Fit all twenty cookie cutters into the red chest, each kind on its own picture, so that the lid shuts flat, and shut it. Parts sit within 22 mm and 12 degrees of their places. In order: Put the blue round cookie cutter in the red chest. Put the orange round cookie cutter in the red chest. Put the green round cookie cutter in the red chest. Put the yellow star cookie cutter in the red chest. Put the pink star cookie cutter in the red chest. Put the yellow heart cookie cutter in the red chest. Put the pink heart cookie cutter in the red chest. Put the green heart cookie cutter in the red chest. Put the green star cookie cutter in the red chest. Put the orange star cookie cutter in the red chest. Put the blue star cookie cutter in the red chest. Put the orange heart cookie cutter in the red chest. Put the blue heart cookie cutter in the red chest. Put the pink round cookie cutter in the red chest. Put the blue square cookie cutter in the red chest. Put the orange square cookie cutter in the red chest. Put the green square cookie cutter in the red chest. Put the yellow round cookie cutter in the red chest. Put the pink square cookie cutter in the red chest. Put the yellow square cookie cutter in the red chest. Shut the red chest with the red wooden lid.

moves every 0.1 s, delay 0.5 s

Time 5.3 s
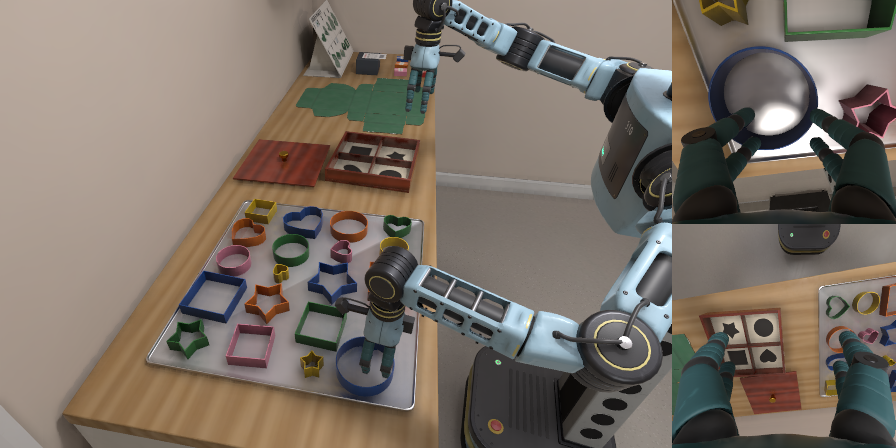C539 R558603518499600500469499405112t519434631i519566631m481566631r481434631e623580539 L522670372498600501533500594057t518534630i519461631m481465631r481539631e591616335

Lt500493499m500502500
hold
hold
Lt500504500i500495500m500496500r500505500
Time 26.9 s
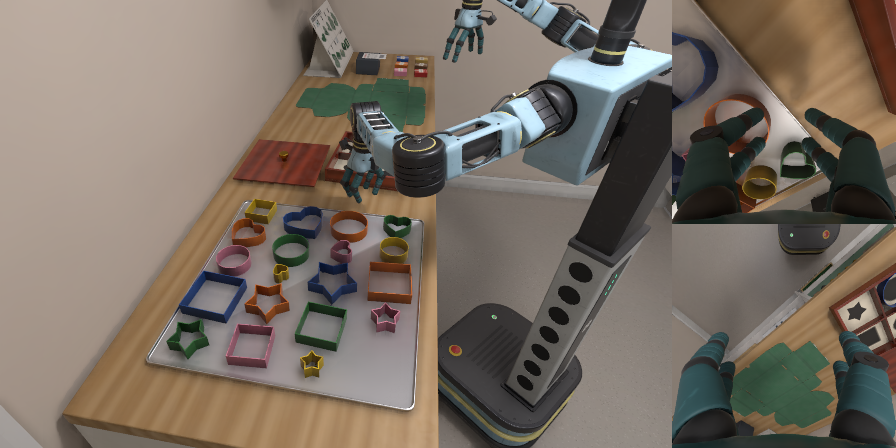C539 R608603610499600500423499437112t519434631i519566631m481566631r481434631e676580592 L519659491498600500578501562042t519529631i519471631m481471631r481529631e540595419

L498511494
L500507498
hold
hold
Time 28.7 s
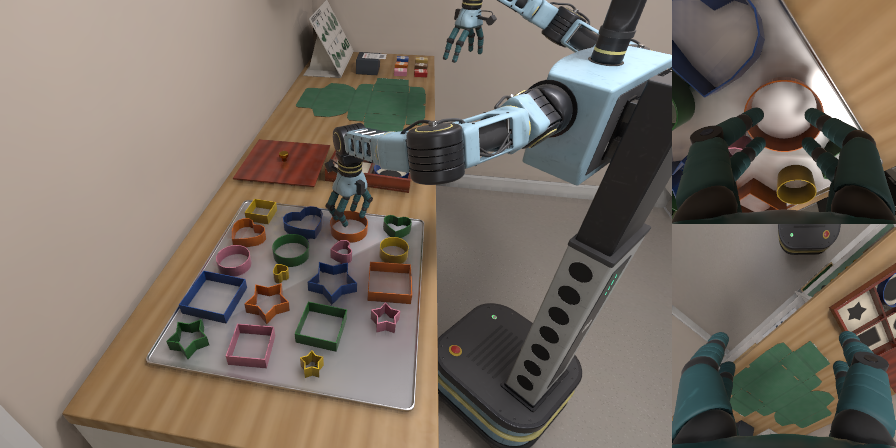C539 R608603610499600500423499437112t519434631i519566631m481566631r481434631e676580592 L511666475498600499578502562042t519529631i519471631m481471631r481529631e545585412

Lt500509500i500491500m500491500r500509500
hold
Lr500506500
Lt500506500i500493500m500492501r500507500
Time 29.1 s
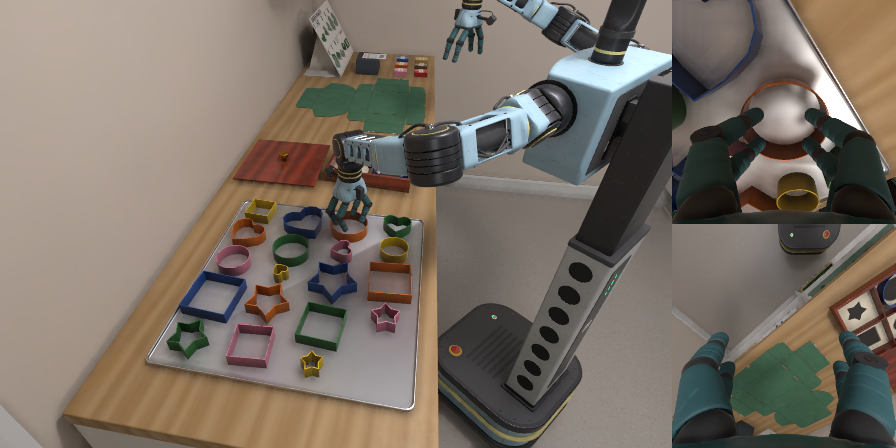C539 R608603610499600500423499437112t519434631i519566631m481566631r481434631e676580592 L511670475499600499578502562042t519529631i519471631m481471631r481529631e544587412

Lt500507500i500492500m500491501r500508500
Lt500508500i500491500m500489501
Lt500509500i500490500m500488501r500509500
Li500489500m500487500r500510500
Lt500510500i500488500m500486500r500511500
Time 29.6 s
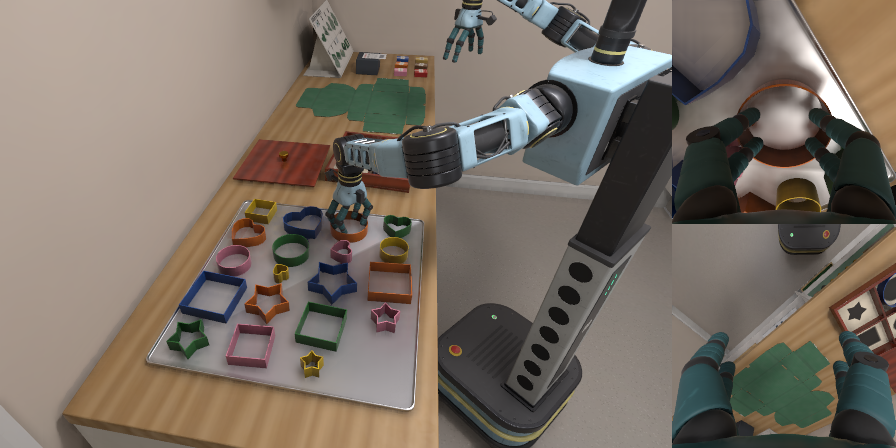C539 R608603610499600500423499437112t519434631i519566631m481566631r481434631e676580592 L511672475498600499578502562050t518534631i519467631m481468631r481533631e544588413

Lt500511500i500487500m500485500r500512500
Lt500512500i500486500m500483500r500513500
Lt501513500i500485500m500482500r500514500
Lt501514499i500484499m500481499r500515499
Li500483499m500480499r500516499
Lt501515499i500482499m500479499r500517499
Lt501516500i500481499m500477499r500518500
Lt501517500i500480499m500476499r500519500
Lt501518499i500479498m500475498r500520499
Lt501518499i500478498m500473498r500521499
Lt501518499i500477498m500473497
Lt501519499m500472497r500521498
Li500476498m500471497r500522498
L500503499m500470497
Lt501519498i500476498r500523498
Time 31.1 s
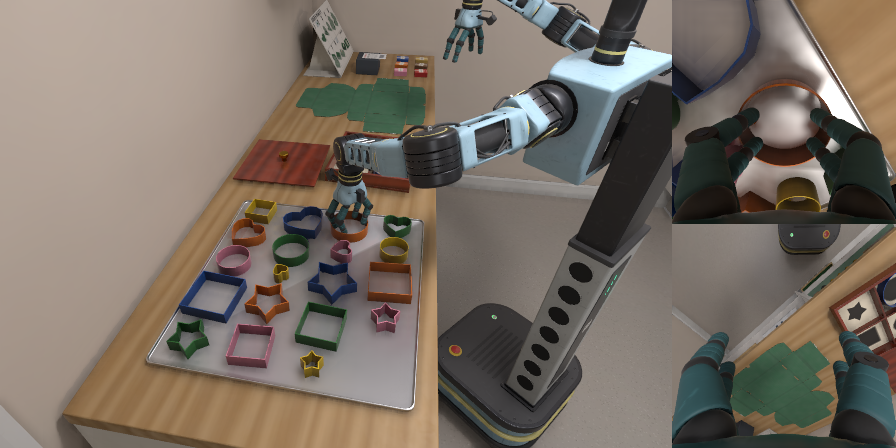C539 R608603610499600501423499437112t519434631i519566631m481566631r481434631e676580592 L511672475498600499578502562052t519535631i519466631m481468631r481534631e544588413

Lt501520498i500475498m500469496
Li500474498m500468496r500524497
Li500473498m500467495
Lt501521498m500466495r500525497
Li500472497m500465495
Li500471497m500464495r500526497
Lt501522498m500463494r500527497
Li500470497m500462494
Lt501523498r500528497
Lt501523497i500469496m500461493r500528496
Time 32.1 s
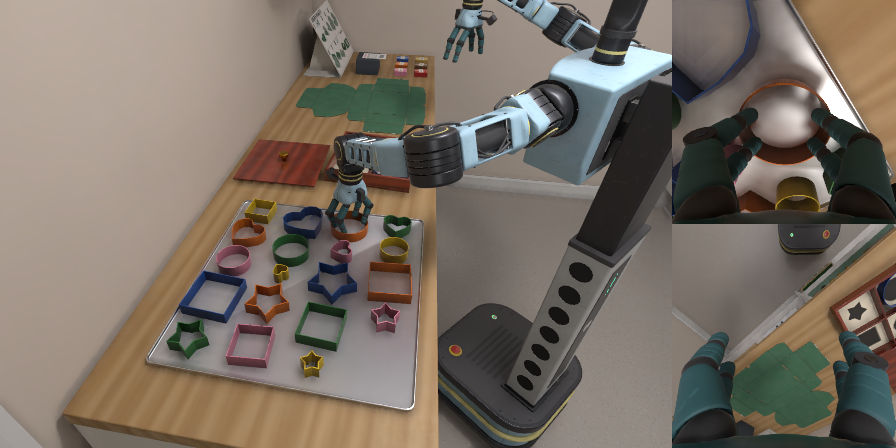C539 R609603610499600500423499437112t519434631i519566631m481566631r481434631e676580592 L511672475498600499578502562054t519536631i519465631m481467631r481535631e544588413

Li500468496m500460492r500529496
Lt501524497m500459492r500530496
Li500467496m500458492
Lt501525497m500457491r500531495
Li500466495
Lt501526497i500465495m500456490r500532495
Lr500533495
Lt501527497i500464495m500455490
Li500464494r500534495
Lt501528496i500463493m500454489r500535494
hold
Li500462493m500453488r500536494
Lt501529496i500461493
Li500461492r500537493
Li500460492r500538493
Lt501530495
Li500459491r500539492
Lt501531495
Li500458491r500540492
Lr500541492
Lt501532495i500457490
hold
L501503499r500541491
L501501499t501533494i500456489r500542491
L501495499i500455489
L500487499
L500478500i500455488r500542490
L502472500i500454488
L504472502t502533494r500543490
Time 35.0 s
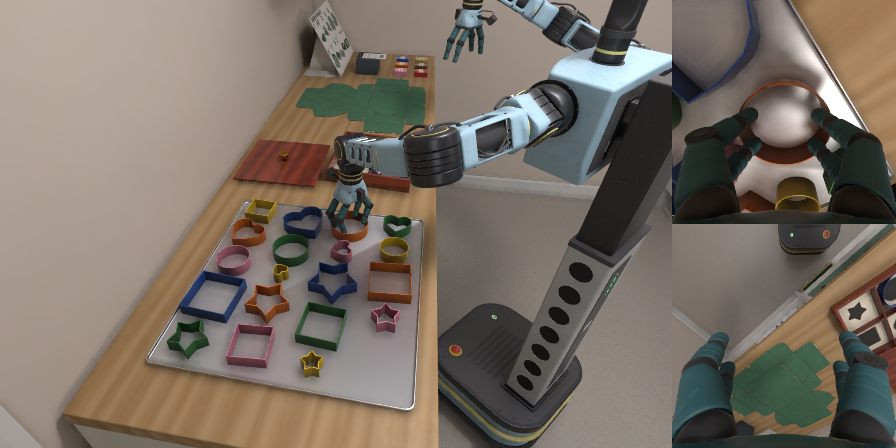C539 R609603610499600500423499437112t519434631i519566631m481566631r481434631e676580592 L511672475498600499578502562055t518536631i519465631m481466631r481535631e544587413

L505475503
L507481509r500543489
L510488516r500544489
L515493526
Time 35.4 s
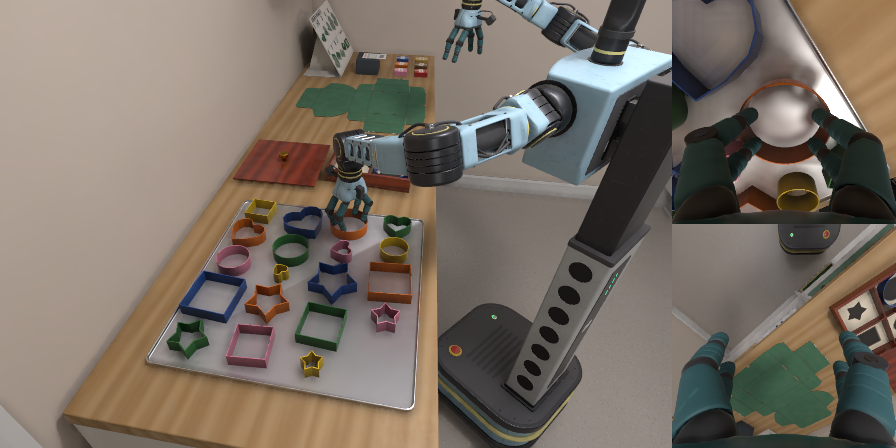C539 R608603610499600500423500437112t519434631i519566631m481566631r481434631e676580592 L510668475498600499578502562055t518536631i519465631m481466631r481536631e545586412

L520496535
L525497543
L528499548r500545488
L530499550t502533494
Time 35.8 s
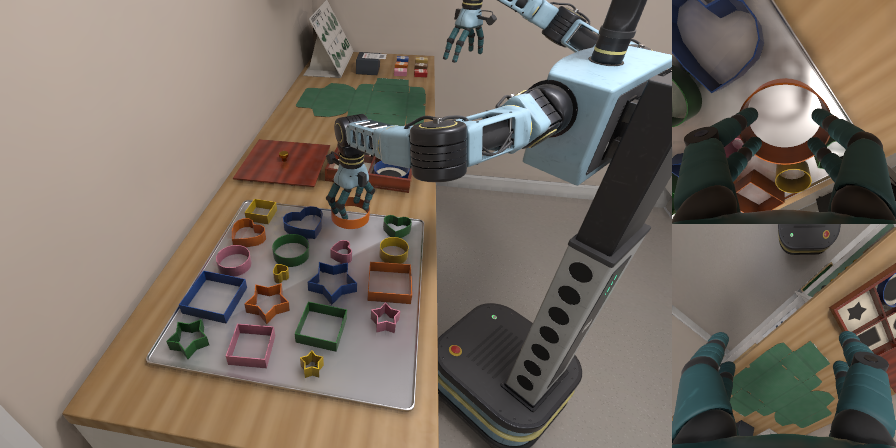C539 R608603610499600500423499437112t519434631i519566631m481566631r481434631e676580592 L512660477498600499578502562055t518536631i519465631m481466631r481536631e546583411

L530500551
L530499551
L530499552t503533494
L530499553
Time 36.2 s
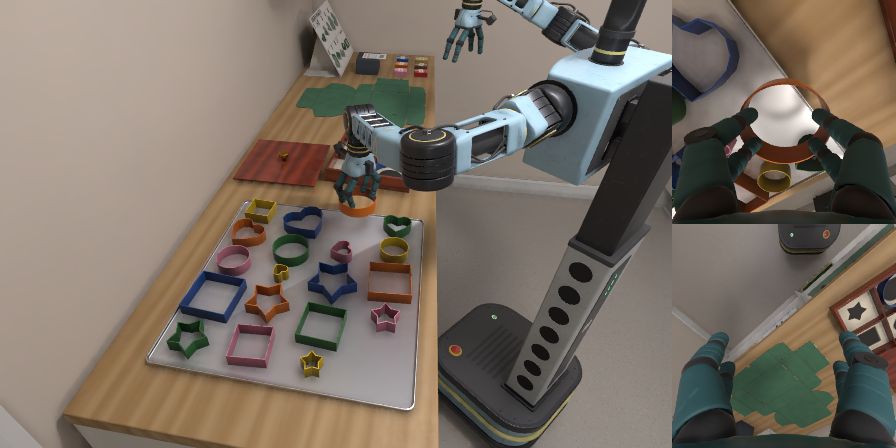C539 R608603610499600501423500437112t519434631i519566631m481566631r481434631e676580592 L518658487498600499578502562055t518537631i519465631m481466631r481536631e542591416

L530500554
L530501553
L530500550
L527500544
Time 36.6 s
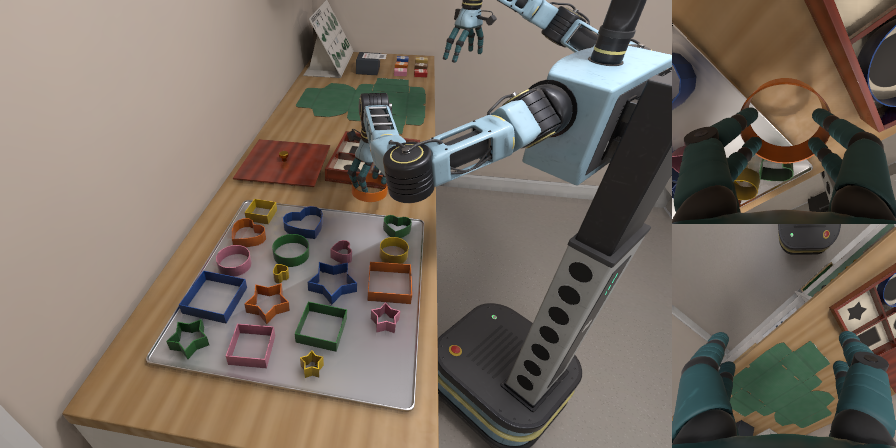C539 R608603610499600501423500437112t519434631i519566631m481566631r481434631e676580592 L527658505498600499578502562056t518537631i519465631m481466631r481536631e538606429

L523499536
L518500527
L512501518
L507502510
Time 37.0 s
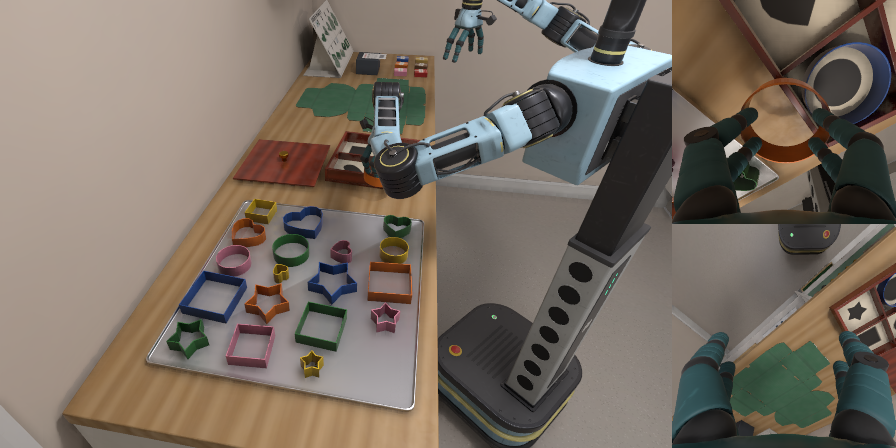C539 R608603610499600501423500437112t519434631i519566631m481566631r481434631e676580592 L537658524499600499578502562056t519537631i519465631m481467631r481537631e537615448

L503502505
hold
hold
hold
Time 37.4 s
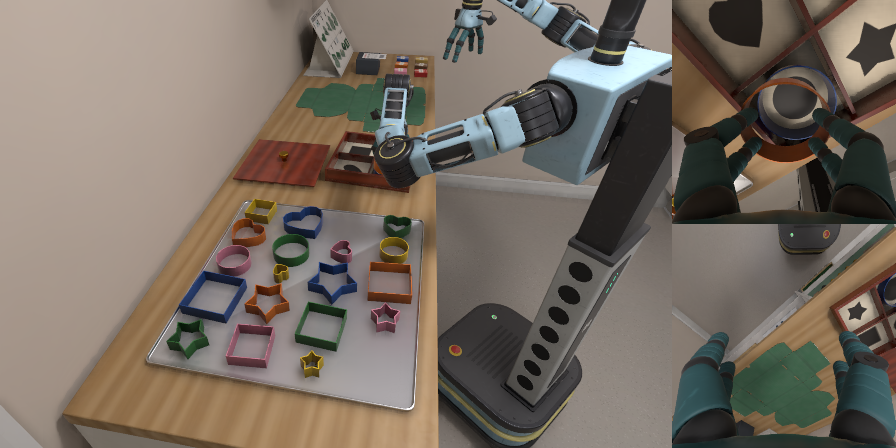C539 R608603610499600500423499437112t519434631i519566631m481566631r481434631e676580592 L545658537498600499578502562056t519537631i519465631m481467631r481537631e539619463

hold
hold
L500500499t502533494
hold
